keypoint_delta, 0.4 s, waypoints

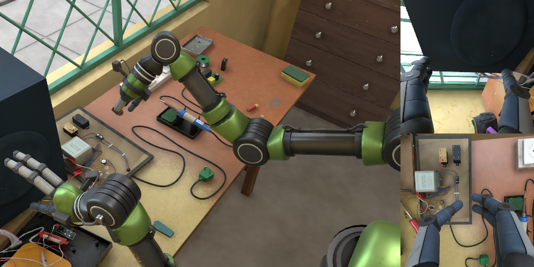R -141 758 849, -31 92 24, 55 -4 84, 15, tips 0 -17 145, 12 15 147, -12 15 147. L -292 685 508, -91 9 41, 8 100 -4, 126, tips 0 75 145, 12 -74 147, -12 -74 147. Camera 917, 7 70 71, 100 -10 0

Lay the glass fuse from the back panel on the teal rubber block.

R428599510483493502462479519t500500500i500500500m500500500 L500500500
